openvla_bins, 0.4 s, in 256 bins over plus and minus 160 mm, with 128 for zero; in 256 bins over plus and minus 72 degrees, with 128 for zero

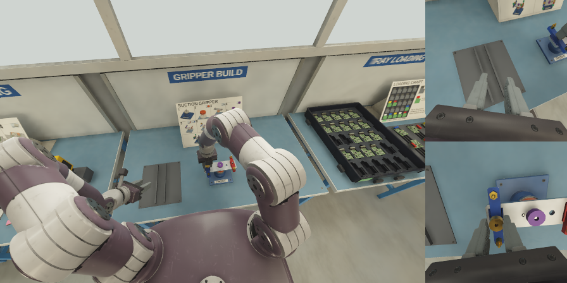R -30 126 864, -1 60 80, 97 -18 15, 27. L -312 195 725, 22 -4 97, 94 28 -20, 32. Base. Camera 896, 0 -60 -80

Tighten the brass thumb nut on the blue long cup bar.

129 128 128 128 132 134 1 128 128 128 128 128 128 87 128 128 128
